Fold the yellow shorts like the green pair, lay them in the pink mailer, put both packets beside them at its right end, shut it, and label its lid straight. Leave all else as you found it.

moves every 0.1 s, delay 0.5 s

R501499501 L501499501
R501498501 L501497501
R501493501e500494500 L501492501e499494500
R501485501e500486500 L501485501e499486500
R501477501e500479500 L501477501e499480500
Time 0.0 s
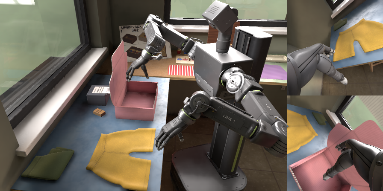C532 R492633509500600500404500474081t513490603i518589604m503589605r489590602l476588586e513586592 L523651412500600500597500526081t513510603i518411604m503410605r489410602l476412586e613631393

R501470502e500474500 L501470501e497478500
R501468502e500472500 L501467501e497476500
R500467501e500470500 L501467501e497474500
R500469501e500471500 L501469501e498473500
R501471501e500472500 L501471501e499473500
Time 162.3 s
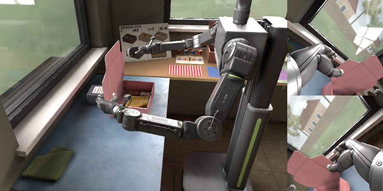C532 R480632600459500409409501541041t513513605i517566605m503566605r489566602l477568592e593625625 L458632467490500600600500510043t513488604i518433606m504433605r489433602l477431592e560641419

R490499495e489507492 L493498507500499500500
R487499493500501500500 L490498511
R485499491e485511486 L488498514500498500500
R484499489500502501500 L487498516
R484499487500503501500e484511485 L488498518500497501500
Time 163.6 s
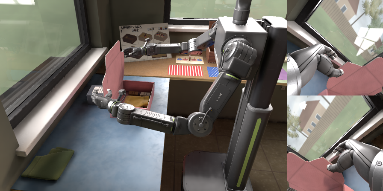C532 R470632594456499410410500544041t513513605i517566605m503566605r489566602l477568592e585630619 L451632477487500599599500513043t513488604i518433606m504433605r489433602l477431592e553640425

R498499488500503500500 L502499513500497500500
R500499493500502500500
hold
hold
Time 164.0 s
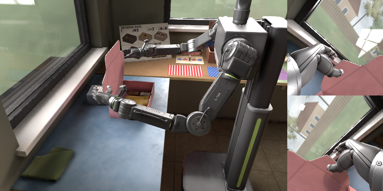C532 R467632588451500413413500549041t513513605i517566605m503566605r489566602l477568592e583631617 L450632484482500598598500518043t513488604i518433606m504433605r489433602l477431592e553641427

hold
hold
Rt500505500i500495500m500495500r500495500l500496500 Lt500495500i500505500m500505500r500505500l500503500
hold
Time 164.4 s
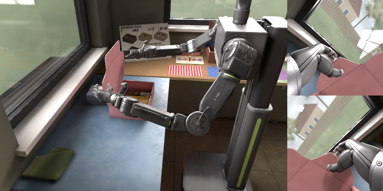C532 R466632584448500414414500552041t513513605i517566605m503566605r489566602l477568592e583631617 L450632488479500598598500521043t513488604i518433606m504433605r489433602l477431592e553641427

Rt500505500i500495500m500495500l500496500 Lt500495500i500506500m500505500r500505500l500503500
Rt500505500i500495500m500495500r500496500l500495500 Lt500496500i500506500m500505500r500505500l500503500
Rt500504500i500495500m500495500r500496500 Lt500496500i500506500m500505500r500505500l500503500
Rt500504500i500495500m500495500r500496500l500495500 Lt500496500i500506500m500505500r500504500l500503500
Rt500505500i500495500m500495500r500496500l500495500 Lt500496500i500506500m500505500r500504500l500504500
Rt500505500i500495500m500495500r500496500l500495500 Lt500496500i500506500m500505500r500504500
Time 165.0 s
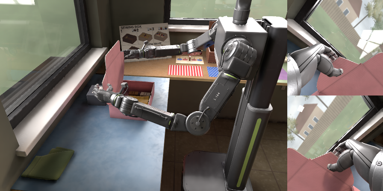C532 R466632584448500415415500552034t513516605i517563605m503562605r489563602l477565592e583631617 L450632488478500598598500522036t513485605i518437606m504437605r489436602l477434592e553641427

Rt500505500i500495500m500495500r500496500l500495500 Lt500496500i500506500m500505500r500504500l500504500
Rt500505500i500495500m500495500r500496500l500495500 Lt500495500i500507500m500505500r500504500l500505500
Rt500505500i500495500m500495500r500496500l500495500 Lt500495500i500507500m500505500r500504500l500505500
Rt500505500i500495500m500495500r500496500l500495500 Lt499495500i500507499m500505500r500504500l500506500
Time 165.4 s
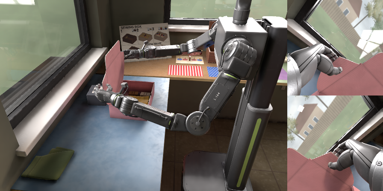C532 R466632584448500415415500552023t513521605i517557605m503556605r489558602l477559592e583631617 L450632488479500598598500521025t513481605i518444606m504443605r489442602l477437592e553641427

Rt500505500i500495500m500494500r500496500l500495500 Lt499495500i500505499m500505500r500504500l500506500
Rt500506500i500494500m500495500r500496500l500495500 Lt500495500m500505500r500505500l500506500
Rt500504498i500499499m500500499r500493500l500498500 Lt500499500i500501500m500501500r500505500l500507500
Rt500507497i500498498m500500498r500492500 Lt501495498i499504498m500500499r500509500l500510500
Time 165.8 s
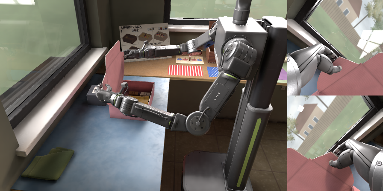C532 R466632584448500415415500552011t513527605i517551605m503550605r489553602l477553592e583631617 L450632488479500598598500521013t513476605i518451606m504449605r489447602l477442592e553641427

Rm500500499l500498499 Lt501495498i499505498
Rt500509498i500497500m500497500r500499500 Lt501492497i499505498m500501499r500506500l501503499
Ri500497500r501498499 Lr501502499l502503499
Rr501497499l501499500 Lt500492498r501502499
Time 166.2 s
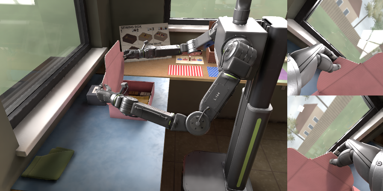C532 R466632584448500415415500552002t513530605i517545606m503544606r489548602l477548592e583631617 L450632488479500598598500521003t512471605i518456606m504455605r489452602l477449592e553641427

Ll501502499
Li500503499r500502499
hold
Le497495495
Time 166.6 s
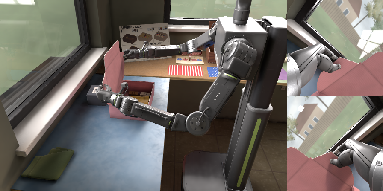C532 R466632584448500415415500552001t513531605i517544605m503544605r489544603l476547592e583631617 L450632488479500598598500521002t513471605i517459605m504456604r489459603l476457593e553641427

L501499501l501501500e494488486
Le492482480
L501499500e491479480
Le492480482
R502499498 L503499499500499500500l501502499e494482485
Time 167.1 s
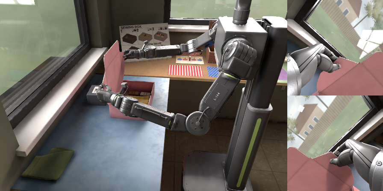C532 R466632584448500415415500552000t513531605i518544605m503544606r489544603l477547592e583631617 L450632488479500598598500521001t513471605i517458605m504456604r489459603l476457592e553641428

R505500497500502500500 L507500500500497500500
R508500496500504500500 L510499500501495500500
R509500495500507500500t501507498m501497498r500496498l500499500 L511500500501493500500
R510500496500510500500 L512499501500491500500
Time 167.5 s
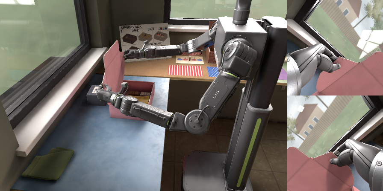C532 R466632584448500415415500552000t513531605i518544606m503544606r489544603l477547592e583631617 L450632488479500598598500521001t512471605i517458605m504456604r489459603l476456593e551637422

R510500495500513500500 L512499502500488500500
R511500494500515500500 L513499503500485500500
R511501493500516500500 L514500504501483500500
R512501492499516500500 L514501505501483499500
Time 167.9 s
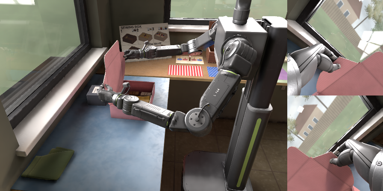C532 R467632584446500416416500554000t513532605i518544606m503544606r489544603l477547592e584631617 L451632488475500597597501525001t512471605i517458605m504456604r489459603l476457592e551632418

R512501491499516500500 L514501506500484499500
R511501490499515499500 L514501506500485499500
R510501489499514499500 L513501507500486499500
R509501489500514499500 L512501508501486500500
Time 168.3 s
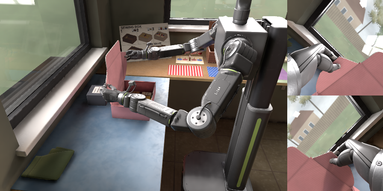C532 R470632583435500424424499565000t513532605i518544606m504544605r489543603l477547592e587630620 L454632488463500593593501537001t512470605i517458605m504456604r489458603l476456592e552629413

R508501489500514500500 L511500508501486500500
R508501489500514500500 L511500509501486500500t499494499r501504498l501502499
R507501488499513500500 L511500510501487500500
R506501488499512500500 L510500511500488500500
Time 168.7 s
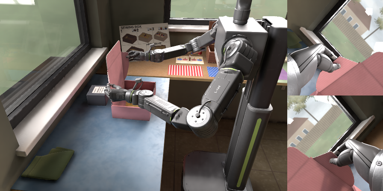C532 R473632581423500437437499577000t514532605i518544606m504544605r489544603l477547592e589629621 L458632488447500585585501553000t513470604i517458605m504456604r489458603l476456592e551626411

R506501487499511500500t499506498l500499499 L509501512500489500500t499495498l499500500
R505501488499510500500 L508501512501490500500
R504500489499508500500 L506500510501492500500
R503500491500506500500 L505500508501494500500
